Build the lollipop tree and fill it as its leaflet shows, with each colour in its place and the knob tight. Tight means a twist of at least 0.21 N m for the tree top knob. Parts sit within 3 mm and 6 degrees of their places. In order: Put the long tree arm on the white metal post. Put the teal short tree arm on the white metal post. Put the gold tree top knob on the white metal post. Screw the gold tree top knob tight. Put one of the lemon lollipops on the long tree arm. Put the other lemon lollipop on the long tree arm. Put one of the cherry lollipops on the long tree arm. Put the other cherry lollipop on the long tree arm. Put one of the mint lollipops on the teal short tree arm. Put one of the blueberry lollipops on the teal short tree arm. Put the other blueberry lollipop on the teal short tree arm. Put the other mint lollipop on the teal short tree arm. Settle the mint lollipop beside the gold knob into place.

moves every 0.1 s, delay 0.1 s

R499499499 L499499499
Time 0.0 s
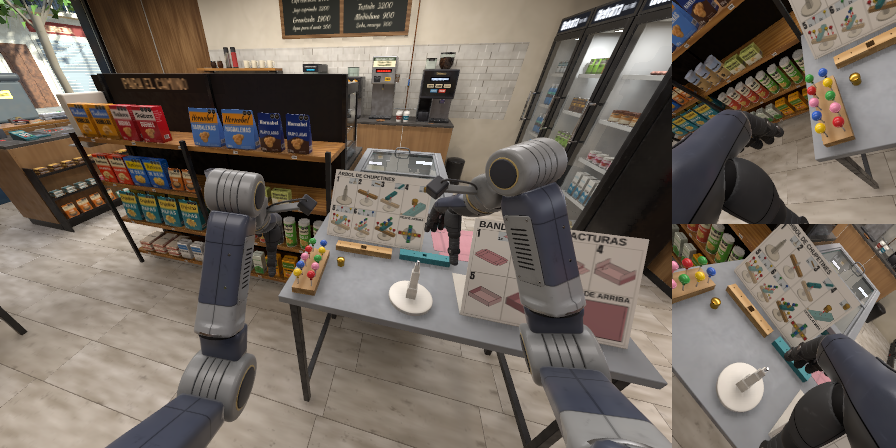C532 R553581355500600500493500600096t515488623i521606624m504606625r487607622l472604602e581595299 L460591359500600500507500400096t515512623i521394624m504394625r487393622l472396602e448606296 E495532

R499497499 L499497499
R499490499e500491500 L499491499e500491500
R499482498e500483500 L499483498e500483499
R499476498e499478500 L499476498e500477500
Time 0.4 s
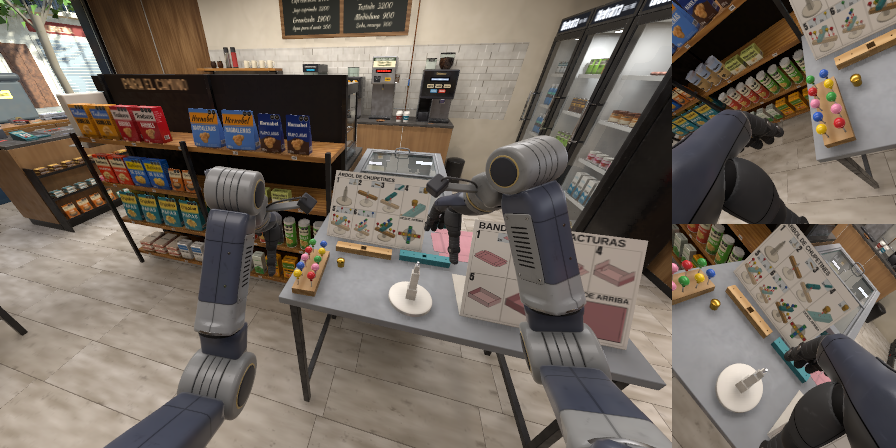C532 R552580355500600500493500600096t515488623i521606624m504606625r487607622l472604602e581595299 L460591359500600499507499400096t515512623i521394624m504394625r487393622l472396602e448606296 E495532

R499473498e499475502 L499473498e500474502
R499474499e500476502 L500474499e500476502
R500478499e500479501 L500478499e500479501
R500481499e500481500 L499481499e500481500
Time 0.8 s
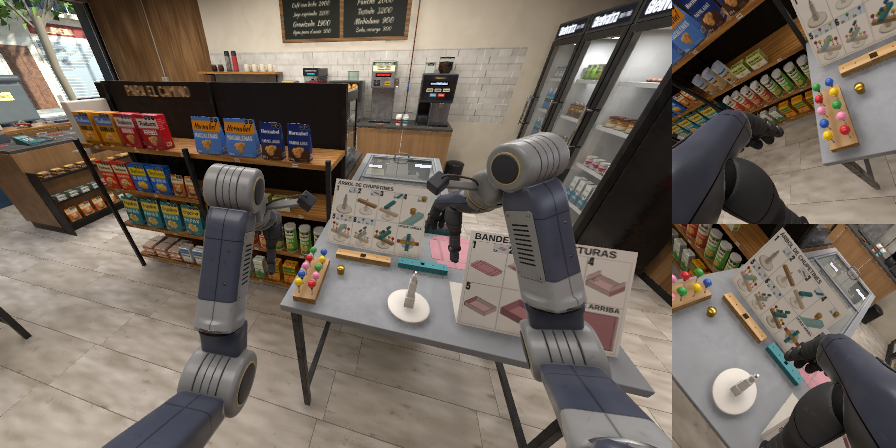C532 R552579355500600500493500600096t515488623i521606624m504606625r487607622l472604602e581594299 L460589359500600500507500400096t515512623i521394624m504394625r487393622l472396602e448605297 E495532

R499481499e500481500 L499481499e500481499
R499482498e499483499 L499483498e499483498
R499488498e499488498 L499489498e499488497
hold
